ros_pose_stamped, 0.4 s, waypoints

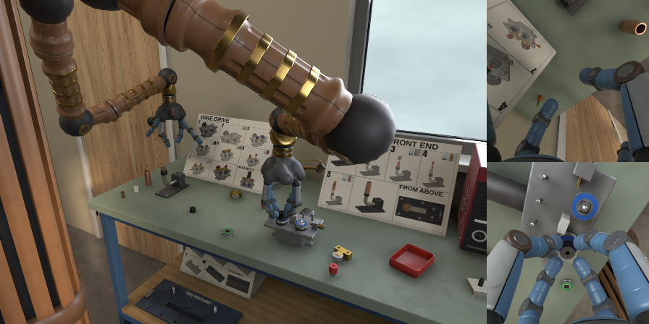R 553 -145 106, 0 -1 -100, -100 3 0, 28, tips 0 -24 179, 25 0 179, 0 24 179, -24 0 179. L 539 547 165, 0 0 -100, -90 -44 0, 51, tips 0 35 179, 145 0 158, 0 -35 179, -145 0 158. Base. Camera -91 -793 606, 57 74 -35, 79 -61 -1
right_pose: {position: {x: 0.5527, y: -0.1455, z: 0.1057}, orientation: {x: 0.696, y: -0.718, z: 0.002, w: 0.002}}
right_gripper: {position: 0.0285}
right_thumb: {thumb_x: 0.0000, thumb_y: -0.0237, thumb_z: 0.1789}
right_index: {index_x: 0.0246, index_y: -0.0002, index_z: 0.1789}
right_middle: {middle_x: 0.0001, middle_y: 0.0243, middle_z: 0.1786}
right_ring: {ring_x: -0.0244, ring_y: -0.0004, ring_z: 0.1786}
left_pose: {position: {x: 0.5386, y: 0.5474, z: 0.1655}, orientation: {x: 0.848, y: -0.531, z: 0.001, w: 0.000}}
left_gripper: {position: 0.0505}
left_thumb: {thumb_x: 0.0000, thumb_y: 0.0351, thumb_z: 0.1788}
left_index: {index_x: 0.1454, index_y: 0.0000, index_z: 0.1582}
left_middle: {middle_x: -0.0003, middle_y: -0.0350, middle_z: 0.1791}
left_ring: {ring_x: -0.1451, ring_y: 0.0000, ring_z: 0.1585}
base: {forward: 0.0000, left: 0.0000, turn_left: 0.000}

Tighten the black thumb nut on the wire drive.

right_pose: {position: {x: 0.5527, y: -0.1455, z: 0.1037}, orientation: {x: 0.791, y: -0.612, z: 0.000, w: 0.003}}
right_gripper: {position: 0.0178}
right_thumb: {thumb_x: 0.0000, thumb_y: -0.0207, thumb_z: 0.1783}
right_index: {index_x: 0.0156, index_y: -0.0002, index_z: 0.1792}
right_middle: {middle_x: 0.0000, middle_y: 0.0169, middle_z: 0.1788}
right_ring: {ring_x: -0.0171, ring_y: -0.0004, ring_z: 0.1787}
left_pose: {position: {x: 0.5383, y: 0.5474, z: 0.1658}, orientation: {x: 0.847, y: -0.531, z: 0.001, w: 0.002}}
left_gripper: {position: 0.0507}
left_thumb: {thumb_x: 0.0000, thumb_y: 0.0355, thumb_z: 0.1789}
left_index: {index_x: 0.1464, index_y: 0.0000, index_z: 0.1579}
left_middle: {middle_x: -0.0005, middle_y: -0.0355, middle_z: 0.1786}
left_ring: {ring_x: -0.1451, ring_y: 0.0000, ring_z: 0.1581}
base: {forward: -0.0003, left: 0.0001, turn_left: 0.000}
